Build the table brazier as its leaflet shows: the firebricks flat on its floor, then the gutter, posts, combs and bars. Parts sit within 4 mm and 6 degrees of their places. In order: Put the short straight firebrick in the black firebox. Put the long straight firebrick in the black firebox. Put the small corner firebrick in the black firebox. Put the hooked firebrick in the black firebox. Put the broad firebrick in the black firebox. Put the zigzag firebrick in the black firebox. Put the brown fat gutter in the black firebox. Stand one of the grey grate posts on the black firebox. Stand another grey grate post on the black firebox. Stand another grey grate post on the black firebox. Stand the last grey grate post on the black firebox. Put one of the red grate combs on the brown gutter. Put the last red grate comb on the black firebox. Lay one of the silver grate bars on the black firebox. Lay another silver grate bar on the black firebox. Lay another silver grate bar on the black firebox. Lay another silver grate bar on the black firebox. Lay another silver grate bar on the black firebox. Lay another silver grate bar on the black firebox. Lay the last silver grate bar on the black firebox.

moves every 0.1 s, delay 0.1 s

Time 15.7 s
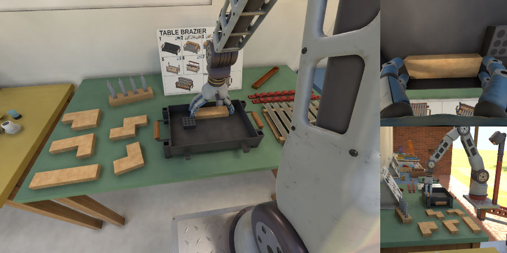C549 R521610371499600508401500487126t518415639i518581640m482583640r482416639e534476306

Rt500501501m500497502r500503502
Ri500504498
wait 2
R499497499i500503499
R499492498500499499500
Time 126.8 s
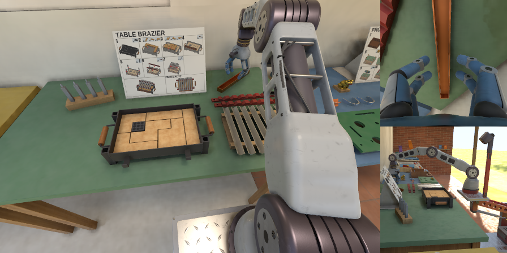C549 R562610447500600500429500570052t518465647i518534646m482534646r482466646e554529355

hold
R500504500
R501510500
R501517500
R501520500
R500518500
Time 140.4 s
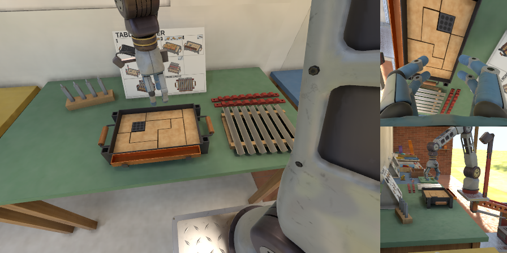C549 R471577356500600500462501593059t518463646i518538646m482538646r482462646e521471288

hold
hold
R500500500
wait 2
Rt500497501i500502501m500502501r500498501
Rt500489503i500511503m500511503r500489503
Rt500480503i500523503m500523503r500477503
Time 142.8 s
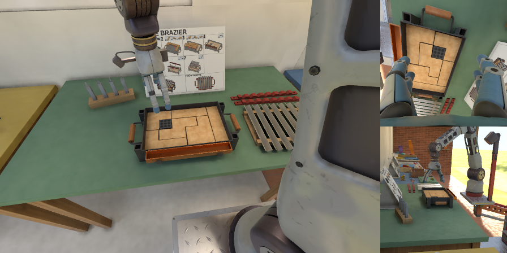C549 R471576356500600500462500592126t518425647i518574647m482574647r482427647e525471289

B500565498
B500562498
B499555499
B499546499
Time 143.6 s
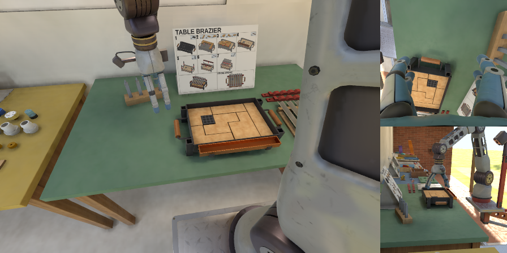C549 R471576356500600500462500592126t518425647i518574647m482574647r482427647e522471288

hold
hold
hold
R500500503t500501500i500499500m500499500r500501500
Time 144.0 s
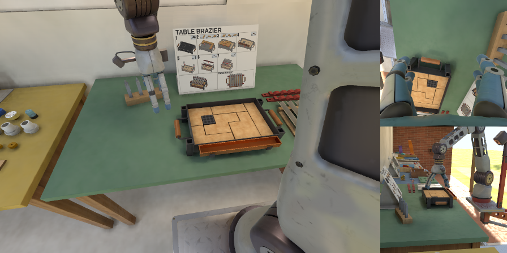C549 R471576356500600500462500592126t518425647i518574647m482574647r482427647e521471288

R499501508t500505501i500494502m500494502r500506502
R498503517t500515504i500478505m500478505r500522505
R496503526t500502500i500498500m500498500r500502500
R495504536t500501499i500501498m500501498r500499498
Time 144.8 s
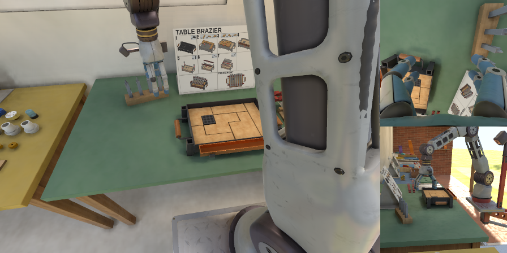C549 R468579379500600500462500592107t518438647i518561647m482561647r482438647e515479303

R494507546t500508500i500490500m500490500r500510500
R494508546500501500500t500506500i500490500m500490500r500511500
R494509546t500505500i500489500m500489500r500511500
R493509545t500506500i500489500m500489500r500511500
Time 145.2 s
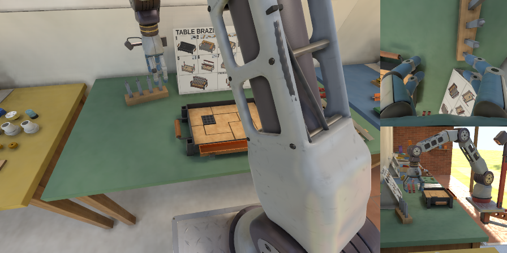C549 R465582398500600499463501593084t518448647i518549647m482549647r482451647e510490318

R492508542t500507500i500488500m500488500r500511500
R494509536t500508500i500488500m500488500r500512500
R496510529t500508500i500488500m500488500r500512500
R498510518t500508500i500495500m500495500r500505500
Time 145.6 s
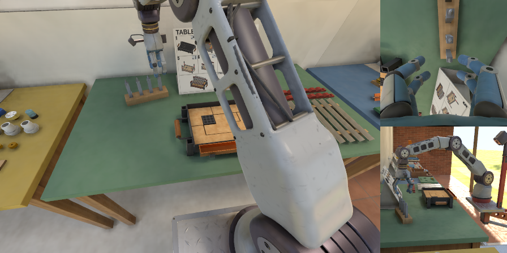C549 R463586415500600499463501593061t518457647i518534647m482534647r482465647e506505332

R499509509t500509500i500495500m500495500r500505500
Rt500510500
R499502501t500506499i500490498m500490498r500510498
Rt500514496i500478493m500478493r500523493
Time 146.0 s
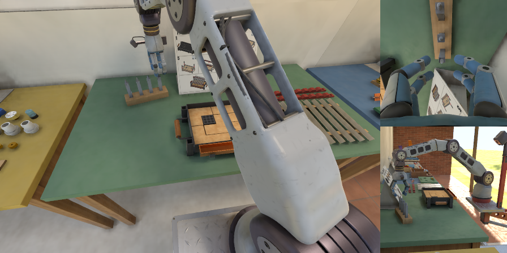C549 R462589418500600499463501593043t518469647i518528647m482528647r482471647e504510336

R500500500t500502500i500501500m500501500r500499500
hold
hold
hold
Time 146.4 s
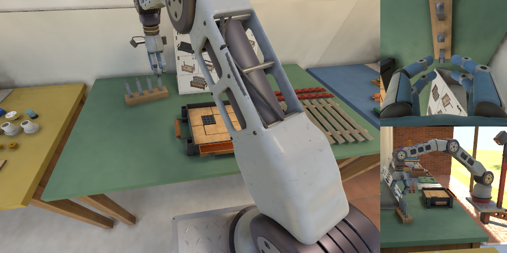C549 R462589418500600500463500593036t518473646i518525646m482525646r482475646e504510336

hold
R502502500
R504505500
R507507500
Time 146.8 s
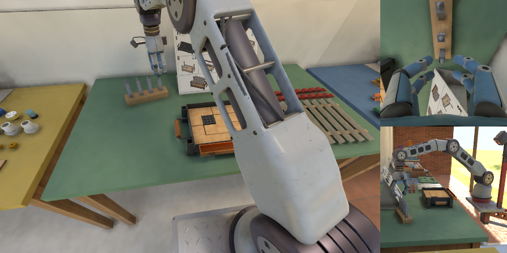C549 R463590418500600500463500593039t518472646i518527646m482527646r482472646e505510336

R508509501
R506510501
R502512500
R500512499
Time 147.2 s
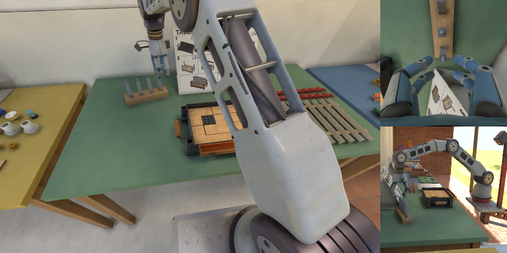C549 R465594419500600500463500593039t518472646i518527646m482527646r482472646e506510336

R500512500
R500511500
R499508500
R499504500
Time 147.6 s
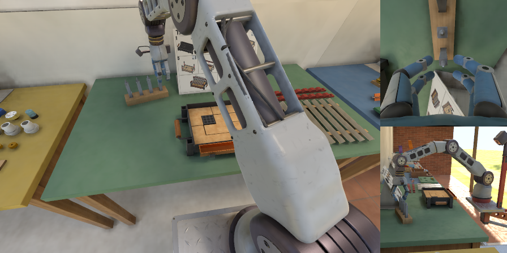C549 R465598419500600500463500593039t518472646i518527646m482527646r482472646e505511337

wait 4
Rt500503500i500497500m500497500r500503500
Rt500505500i500496500m500496500r500504500
Ri500496500m500496500
Rt500505500i500496500m500496500r500504500
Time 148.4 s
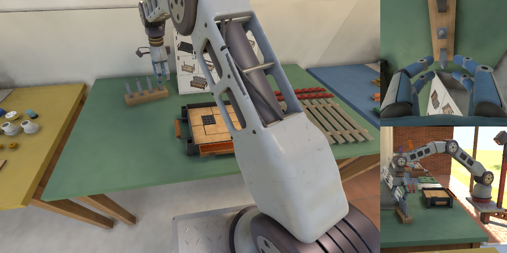C549 R465599419500600500463500593034t518475646i518525646m482525646r482474646e505511337

Rt500505500i500496500m500496500r500504500
Rt500505500i500496500m500496500r500504500
Rt500505500i500496500m500496500r500504500
Rt500504500i500496500m500496500r500504500
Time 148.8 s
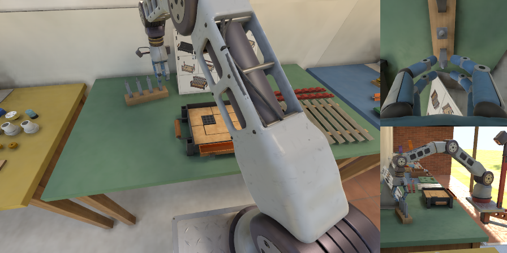C549 R465599419500600500463500593023t518481646i518520646m482520646r482479646e505511337

Rt500504500i500496500m500496500r500504500
Rt500504500i500496500m500496500r500504500
Rt500504500i500496500m500496500r500504500
Rt500499500i500501500m500496500r500504500
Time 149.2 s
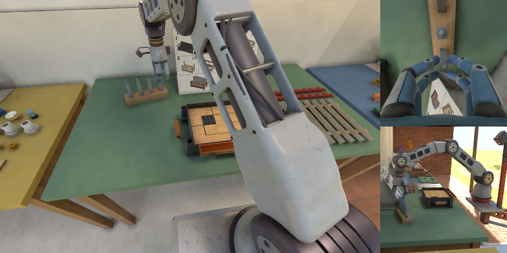C549 R465599419500600500463500593014t518486647i518516646m482516646r482483646e505511337

Rt500499500i500501500m500496501r500504501
Rm500496501r500504501
Rm500495500r500505500
Rm500494500r500506500
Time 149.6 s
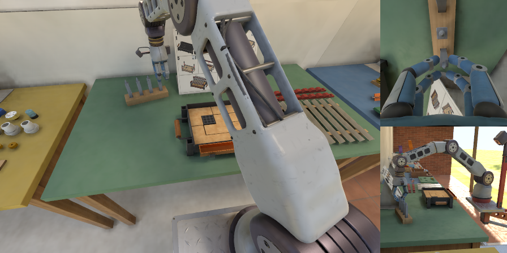C549 R465599419500600500463500593015t518485647i518517647m482511647r482488647e505511337

Rm500494500r500506500
Rt500501499i500499499m500498499r500501499
Rt500513495i500483493m500484491r500516491
Rt500523489i500469484m500470480r500529481
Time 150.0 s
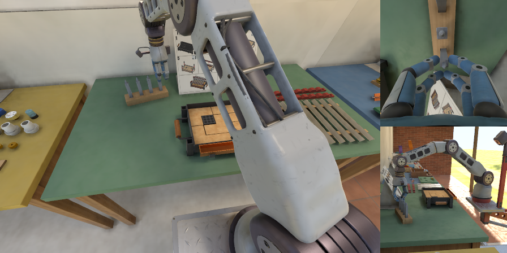C549 R465599419500600500463500593015t518486647i518517646m482507647r482492647e505511337

Rt500528484i500461476m500463472r500537473
R500498500m500464473r500536474
R500494500
R500490500t500526485i500462477
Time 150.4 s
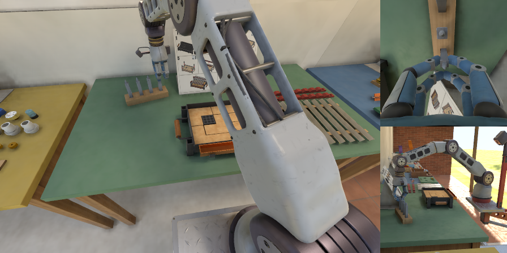C549 R465599419500600500463500593009t518489646i518514645m482504645r482495645e505511337

R500487499
R500486499
R501485499
R502483498
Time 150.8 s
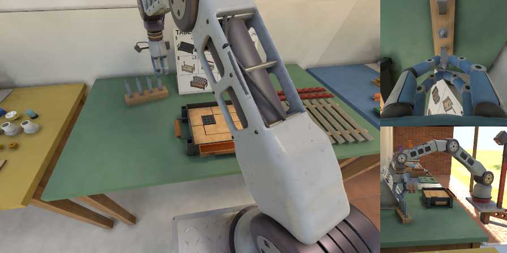C549 R465593418500600500463500593009t518489646i518514645m482504645r482495645e506510336

R503479494
R503479493
R503483495
R503491497
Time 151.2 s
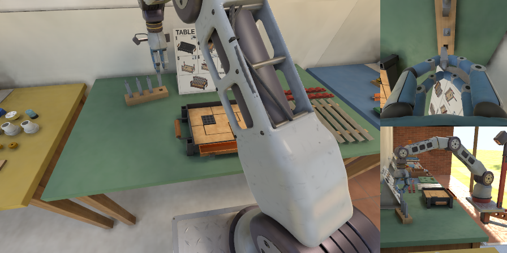C549 R466585416500600500463500593009t518489646i518514645m482504645r482495645e507506333

hold
hold
hold
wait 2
R501499497
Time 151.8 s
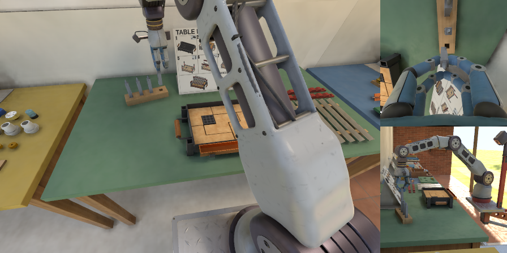C549 R467584416500600500463500593009t518489646i518514645m482504645r482495645e508504332

R503497493500501500500
R505494487
R507492482500502500500
R511489474500502501500
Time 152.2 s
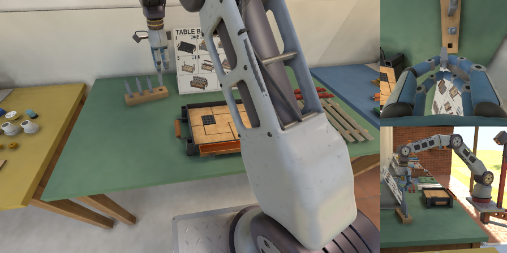C549 R468582412500600500464500593009t518489646i518514645m482504645r482495645e509501330

R516487468500503500500
R524487467500503500500
R531491470499503500500
R538494477499503500500
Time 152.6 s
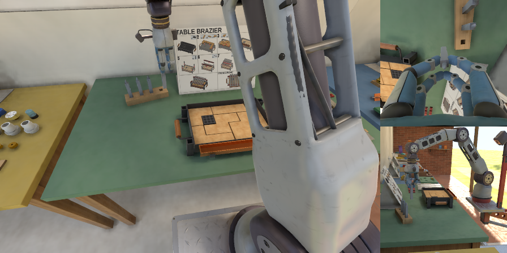C549 R477578399500600500467500595009t518489646i518514645m482504645r482495645e514489319

R541496483500503500500
R545497489500503500500
R548497491
R548499493500502499500
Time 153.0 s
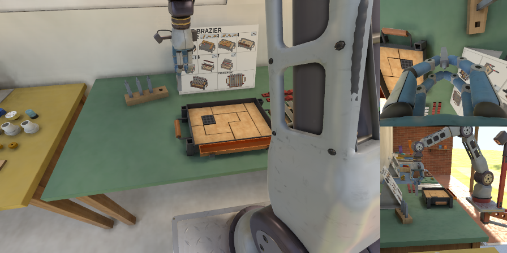C549 R495576392499600500472500596009t518489646i518514645m482504645r482495645e524480310

R548499494500503499500
R548500496
R548500497500502500500
R547500496500502499500
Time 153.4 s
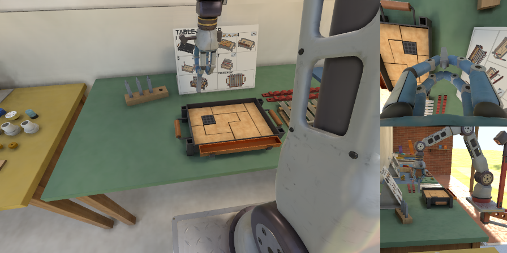C549 R515576390500600500474500597009t518489646i518514645m482504645r482495645e533476305

R545499495500502499500
R544499496500502499500
R545500496500503500500
R546499495
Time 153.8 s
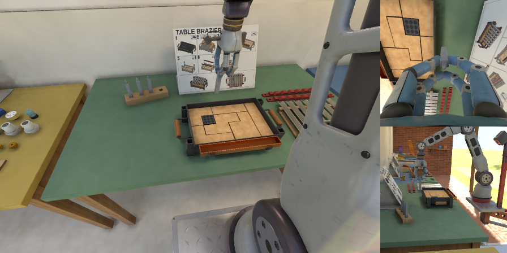C549 R534576388500600500478500597009t518489646i518514645m482504645r482495645e540474302

R546498492500502499500
R546500491500502499500
R547501491500503499500
R547502493
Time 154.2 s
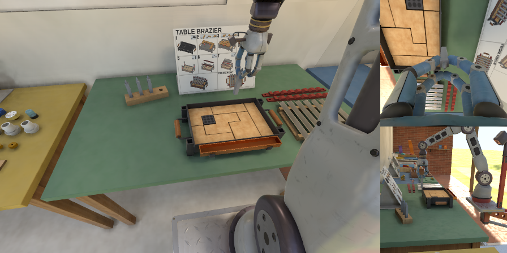C549 R554576385500600501481499598009t518489646i518514645m482504645r482495645e547473300

R545501494501502500500
R542501495501502500500
R536501496500502499500
R526505498
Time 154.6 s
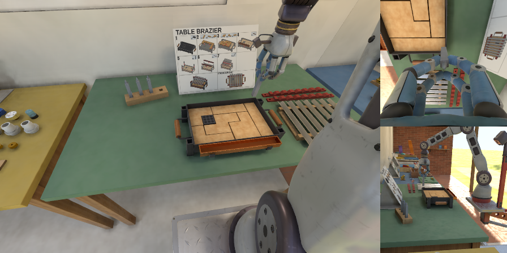C549 R573576383500600501484499599009t518489646i518514645m482504645r482495645e553473299

R516509499
R508510499
R504508499
R502504499
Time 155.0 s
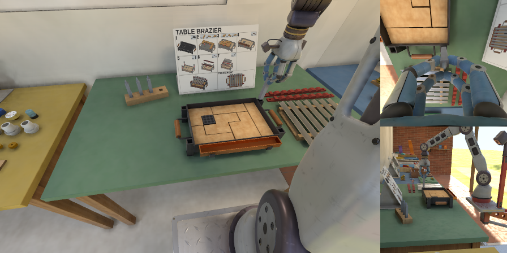C549 R579580382501600501485499599009t518489646i518514645m482504645r482495645e556474300

hold
hold
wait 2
R500501500
R500503501
